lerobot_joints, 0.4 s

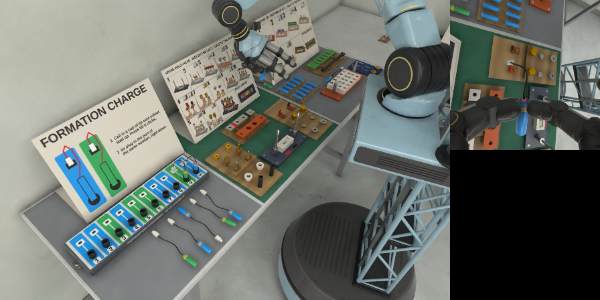R joints 50 50 62 115 -51 86 -129, 520 -123 236, -46 -28 -84, -88 24 41, 6, tips 0 -17 158, 30 100 174, 0 12 160, -30 100 173. Torso joints 580. Base. Camera 245 956 915, 27 -66 -70, -92 -38 1
{"j1.pos": 50.4, "j2.pos": 50.4, "j3.pos": 62.2, "j4.pos": 114.6, "j5.pos": -51.4, "j6.pos": 86.1, "j7.pos": -128.9, "grip.pos": 4, "thumb_x.pos": 0.0, "thumb_y.pos": -17.2, "thumb_z.pos": 157.8, "index_x.pos": 30.3, "index_y.pos": 99.6, "index_z.pos": 173.8, "middle_x.pos": 0.0, "middle_y.pos": 12.1, "middle_z.pos": 160.3, "ring_x.pos": -30.3, "ring_y.pos": 100.2, "ring_z.pos": 173.2, "t1.pos": 580.3, "forward.pos": 0.0, "left.pos": 0.0, "turn_left.pos": 0.0}

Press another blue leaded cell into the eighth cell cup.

{"j1.pos": 38.8, "j2.pos": 50.4, "j3.pos": 61.2, "j4.pos": 116.5, "j5.pos": -57.5, "j6.pos": 89.8, "j7.pos": -127.8, "grip.pos": 0, "thumb_x.pos": 0.0, "thumb_y.pos": -13.5, "thumb_z.pos": 155.8, "index_x.pos": 30.3, "index_y.pos": 99.7, "index_z.pos": 173.8, "middle_x.pos": 0.0, "middle_y.pos": 7.8, "middle_z.pos": 158.4, "ring_x.pos": -30.3, "ring_y.pos": 100.3, "ring_z.pos": 173.2, "t1.pos": 579.8, "forward.pos": 0.0, "left.pos": 0.0, "turn_left.pos": 0.0}
